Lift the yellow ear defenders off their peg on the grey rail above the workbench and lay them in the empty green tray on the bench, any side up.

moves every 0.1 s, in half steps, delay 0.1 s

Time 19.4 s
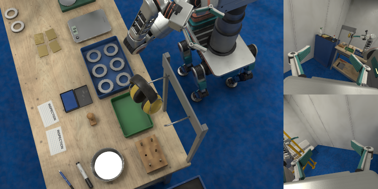C566 R561736414588519456453519414144e479804451 L718736472442513420419498559144e767805555

hold
Re507504490
Re518508474
Re531512458
Re540512449
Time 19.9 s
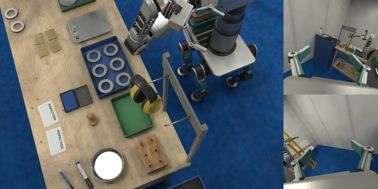C566 R561736414588519456453519414144e480804450 L718736473442513420419498559144e767805555

Re546512444
Re548510443
Re549508442
Re549504442
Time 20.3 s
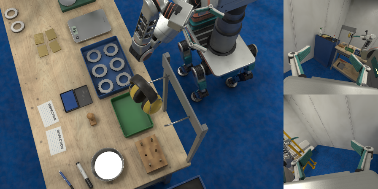C566 R561736414588519456453519414144e486806442 L718736472442513420419498559144e767805555

Re552502442
Re553498444
Re553496447
Re554494448
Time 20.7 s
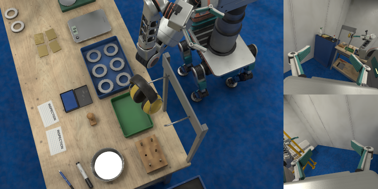C566 R561736414588519456453519414144e494807433 L718736472442513420419498559144e768805555

Re552492452
Re553490454
Re550488456
R497498500501500502460e537482463
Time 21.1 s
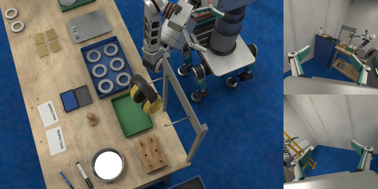C566 R561736414588519456453519414144e503806426 L718736472442513420419498559144e767805555

R488492497506504508460e502466479
R473482493509510513460
R456474490514518522460
R439468487517522530460
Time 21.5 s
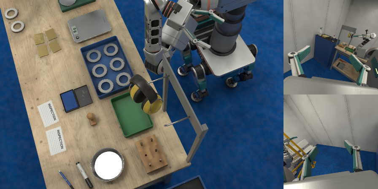C566 R559735413586524455450520416104e505802422 L718736472441513420419498559144e767805555

R429464484516528535460
R424464484514532537460
R422466485510534537500
R421468486507536537466
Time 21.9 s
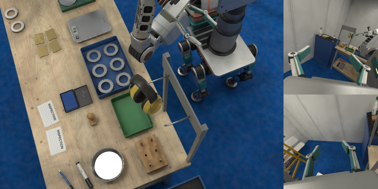C566 R550730411575540448438517424086e488786429 L718736472442513420419498559144e767805555

R419470484504536536500
R421472483504536536500
R421472483500536537500
R421474483498536538500
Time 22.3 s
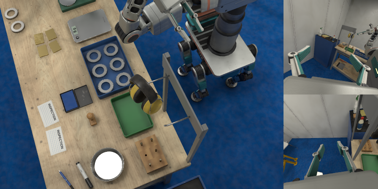C566 R537725408552557436421504439052e474769444 L718736472441513420419498559144e767805555

R422476480495536538500
R422478480494536536500e476428576
R423480479493536537500e481436573
R420482479490536537500e484444576
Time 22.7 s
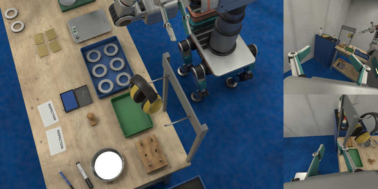C566 R525722405528563428412487454052e468756457 L718736472441513420419498559144e767805555

R420484479487536537500e486452577
R421484476484536536500e488460573
R421486473483534537500e490468569
R423486469480532537500e491478563
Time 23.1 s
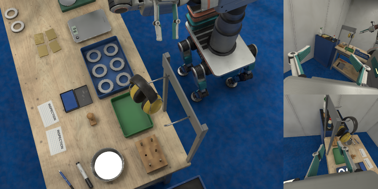C566 R513719402501561421410467473052e465748469 L718736472441513420419498559144e767805555

R424488466474530536500e491496556
R425490461470528534500e491510549
R428492456466526532500e489524543
R433494452462522530500e488536541
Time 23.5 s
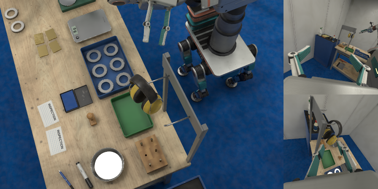C566 R501717396478549416415448492052e464746478 L718736472441513420419498559144e767805555

R440496447458516528500e488548541
R447498444455510523500e488556545
R457500444456504517500
R470502448458500511500
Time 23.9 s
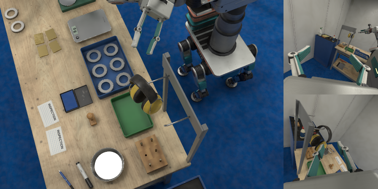C566 R492717388465526410423437512052e462752484 L718736473441513420419498559144e767805555

R481504457465496506500
R489504468474496504500
hold
hold
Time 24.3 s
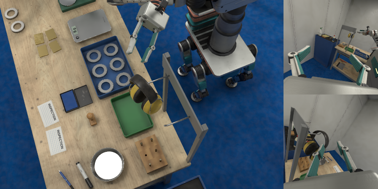C566 R489717382465508407425438522052e461760489 L718736472441513420419498559144e767805555

hold
hold
hold
R504506478499502498500
R504512455498502497500
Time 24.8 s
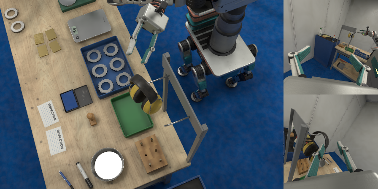C566 R489717381466506406425438523052e461761490 L718736472442513420419498559144e767805555

R507518435498504494500e503480456
R506518426e506454471
R500516428499504496500e507440483
R491510433e507442493
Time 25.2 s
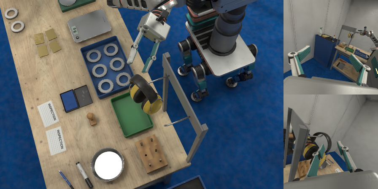C566 R489719372464506407424440525052e461759485 L718736472442513420419498559144e767805555

R487508438e506458488
R483506446e505472489
R485504459e503482493
hold
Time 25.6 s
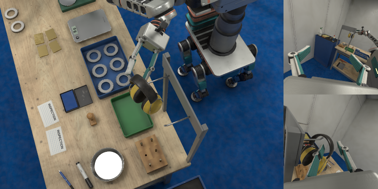C566 R487721363463507407424440526052e462751483 L718736472442513420419498559144e767805555

hold
R499500496498500501460
R499500498500500500460
R500500500500500500460
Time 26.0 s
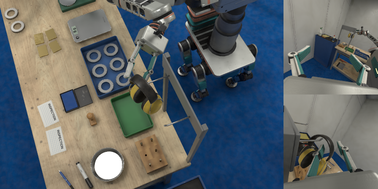C566 R487721361463506407424440526052e463750482 L718736472442513420419498559144e767805555

hold
R500500500500500500466
hold
hold
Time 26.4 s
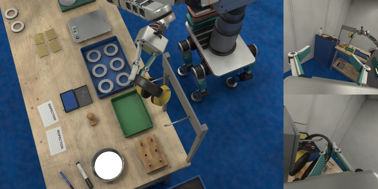C566 R487721361463506407424440526012e463750482 L718736472441513420419498559144e767805555

hold
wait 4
R501496502
hold
hold
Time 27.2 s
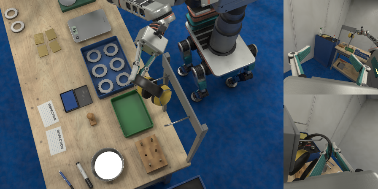C566 R487721361463506407424440526011e463750482 L718736472442513420419498559144e767805555

hold
R499496498
R492484496
R481472491
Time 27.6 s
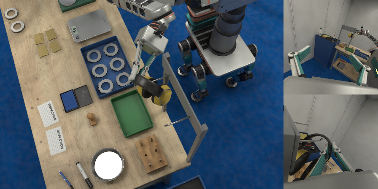C566 R487721361463506407424440526011e463750482 L718736472442513420419498559144e767805555

R459468481
R434474471499500498500
R418490468500502493500
R414508476503504483500
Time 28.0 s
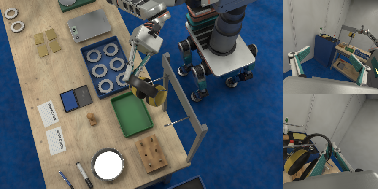C566 R480716358463507407424440526011e463750481 L718736472441513420419498559144e767805555

R429532497504508472500
R449552518509512461500
R466568532510518456500
R475574538513522453500
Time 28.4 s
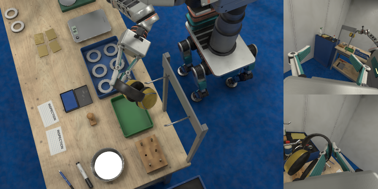C566 R470721357461514409417451527011e462751483 L718736472441513420419498559144e767805555

R480578537513524453500
R483580537513526453500e501498502
R484580536513528453500
R487578537512530455500
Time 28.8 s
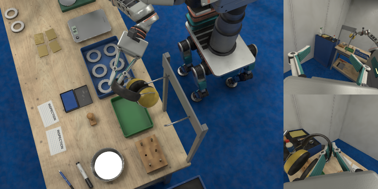C566 R466733362456530415412469535011e462750486 L718736472441513420419498559144e767805555

R490578534512532455500
R492578533511534457500
R493578532511536457500e504480495
R495576531511536457500e505476494
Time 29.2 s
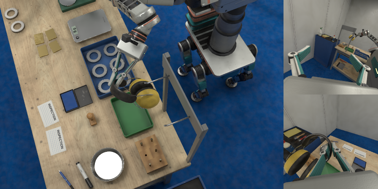C566 R465743367452543424413485546011e462750486 L718736472442513420419498559144e767805555

R497576530509536459500e507472493
R498574528509538461500e507470493
R501576529509538461500e508474487
R501574529510540463500
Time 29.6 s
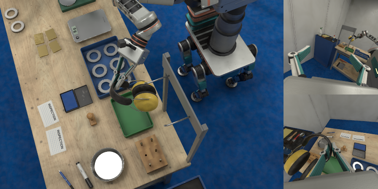C566 R464757372449559438423501564011e463746485 L718736472442513420419498559144e767805555

R503574528509540464500
R504574526509540464500
R506572525507542465500
R509572526507542465500
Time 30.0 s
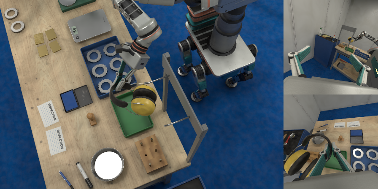C566 R464768376449571451439511579011e464744482 L718736472442513420419498559144e767805555

R512572526507542465500
R513572525507542465500
R515570524508544467500
R515568524507544468500
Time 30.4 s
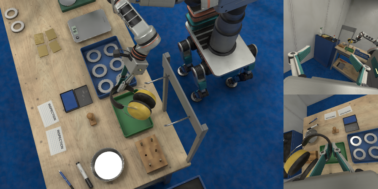C566 R466779380453581465461516591011e464745478 L718736472442513420419498559144e767805555

R518568524507544468500e500524476
R519568526506544471500e499524478
R520568525506546471500e499524481
R520568525507546473500e499524481
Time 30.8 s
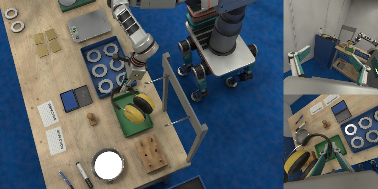C566 R468790383460589479486517598011e464748474 L718736472441513420419498559144e767805555

R522566524506548474500
R525564524506546474500
R525562524505546476500
R524556522505542479500
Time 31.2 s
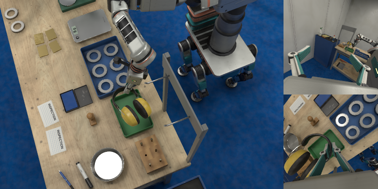C566 R472800387469595491512513598011e464751471 L718736472441513420419498559144e767805555

R521546519504536482500
R516534515503526488500
R510520510501516492500
hold
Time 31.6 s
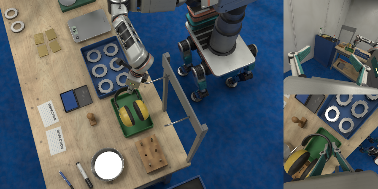C566 R475808390477597499531508595011e464754470 L718736472441513420419498559144e767805555

hold
hold
hold
R500520500497502500500
R502544499496502498500
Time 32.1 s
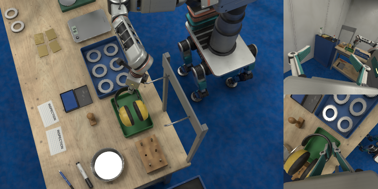C566 R475808390478598500533507594011e464754470 L718736472442513420419498559144e767805555

R502566499
R502578499495502496500
R502578499
R503572500
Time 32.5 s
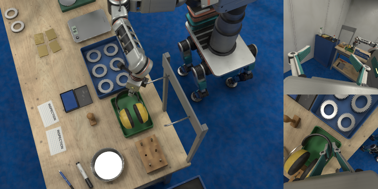C566 R475818390479598499535508593011e464755471 L718736472441513420419498559144e767805555

R501558502
R500544500
R500532500
R500526500
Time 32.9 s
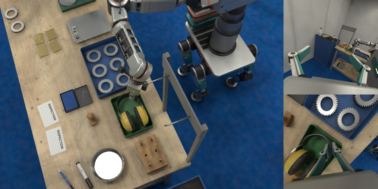C566 R475827390480598499535508593011e463756471 L718736472441513420419498559144e767805555

hold
R500510500
Re500508500
hold
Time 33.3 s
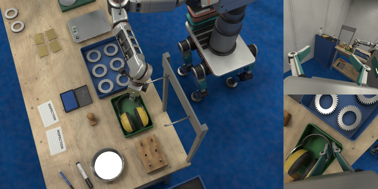C566 R475830390480598498535509593011e463757471 L718736472442513420419498559144e767805555

hold
hold
R500500500501500502514
R500500500500500500511
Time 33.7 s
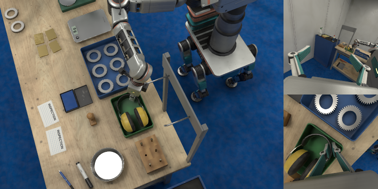C566 R475830390480598498535509593011e463757471 L718736472442513420419498559144e767805555

hold
R500500500500500500500
hold
hold
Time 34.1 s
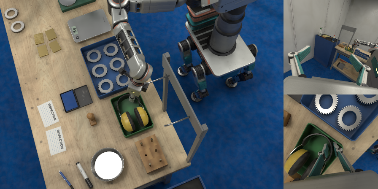C566 R475830390480598498535509593022e463757471 L718736472442513420419498559144e767805555

R500496500
R500480500
R501458502
R503436500
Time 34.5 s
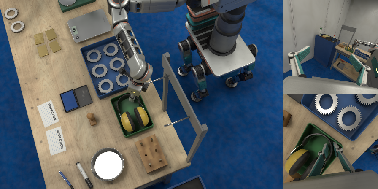C566 R475829390479598499535509593022e463757471 L718736472441513420419498559144e767805555

R506418501500500500538
R509400499e502492496
R512390499e503492493
R514386499e505490484
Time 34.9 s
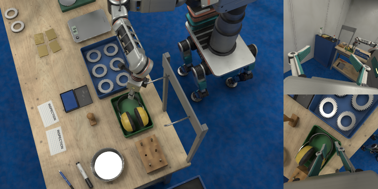C566 R476816390479598498535509593045e463755472 L718736472442513420419498559144e767805555

R516392501e505488484
R514412502
R511432502
R506458501
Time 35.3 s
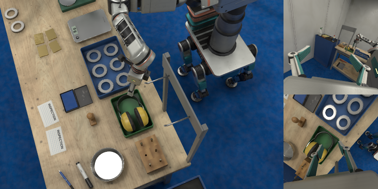C566 R478801390479598498535509593060e464754470 L718736472442513420419498559144e767805555

hold
hold
hold
hold
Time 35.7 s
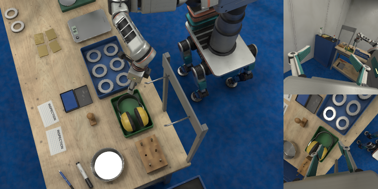C566 R478797390479598498535509593060e464753469 L718736472442513420419498559144e767805555

hold
hold
hold
hold
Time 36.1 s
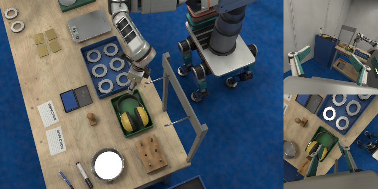C566 R478797390479598499535509593060e465753468 L718736472441513420419498559144e768805555

hold
hold
hold
hold
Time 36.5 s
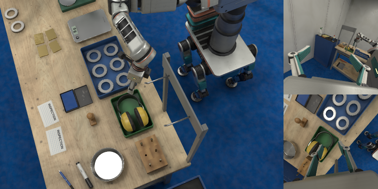C566 R478797390479598499535509593060e465753468 L718736472442513420419498559144e768805555

done
